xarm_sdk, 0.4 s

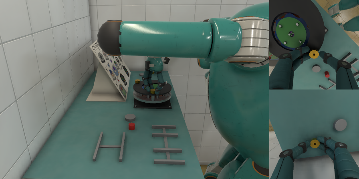R 545 -391 19, 4 2 -100, 93 37 4, 16, tips 0 -17 145, 12 16 146, -12 17 146. L 360 46 91, 0 0 -100, -89 46 0, 25, tips 0 22 145, 12 -21 146, -12 -19 146. Base. Camera 41 829 452, 43 -81 -39, -89 -46 0
right.set_servo_cartesian([544.6, -391.1, 18.7, 177.4, 0.0, 111.9])
right.set_gripper_position(111)
right.move_thumb(0.0, -17.3, 144.9)
right.move_index(11.5, 15.8, 146.1)
right.move_middle(-11.5, 16.7, 146.2)
left.set_servo_cartesian([359.7, 45.8, 91.1, -179.9, 0.0, -117.4])
left.set_gripper_position(169)
left.move_thumb(0.0, 22.5, 145.1)
left.move_index(11.5, -20.5, 146.4)
left.move_middle(-11.5, -18.9, 146.2)
base.move(0.0, 0.0, 0.0)

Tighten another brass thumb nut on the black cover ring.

right.set_servo_cartesian([544.5, -391.0, 18.9, 177.4, 0.0, 111.9])
right.set_gripper_position(6)
right.move_thumb(0.0, -5.0, 140.4)
right.move_index(11.5, 8.3, 143.8)
right.move_middle(-11.5, 4.7, 142.1)
left.set_servo_cartesian([359.9, 44.4, 90.7, -179.9, 0.0, -62.2])
left.set_gripper_position(178)
left.move_thumb(0.0, 22.6, 145.0)
left.move_index(11.5, -20.9, 146.4)
left.move_middle(-11.5, -20.1, 146.2)
base.move(0.1, 0.0, 0.0)
